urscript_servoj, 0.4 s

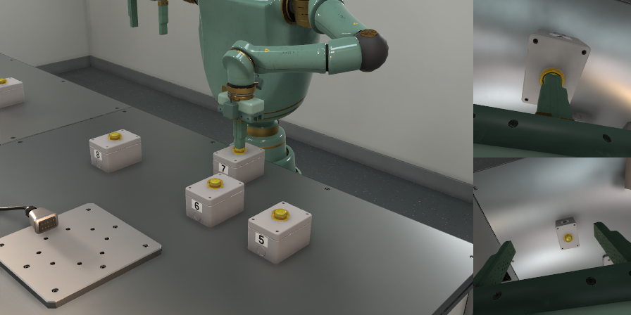R joints 131 12 -100 90 -93 107 -139, 448 -9 334, 0 0 -100, 0 100 0, 110. L joints 80 66 -82 119 110 -103 85, 422 300 92, 0 0 -100, 0 100 0, 0. Torso joints 280. Camera 1389 1201 663, -66 -62 -42, -69 72 2
servoj([2.2927, 0.2148, -1.7371, 1.5754, -1.6261, 1.8643, -2.4284]) # right
rq_move(0) # right
servoj([1.3960, 1.1454, -1.4306, 2.0803, 1.9173, -1.7923, 1.4915]) # left
rq_move(255) # left
set_torso([0.280])

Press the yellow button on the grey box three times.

servoj([2.2940, 0.2142, -1.7368, 1.5746, -1.6257, 1.8652, -2.4293]) # right
servoj([1.4600, 1.1591, -1.4200, 2.1016, 2.0096, -1.8600, 1.5264]) # left
rq_move(247) # left
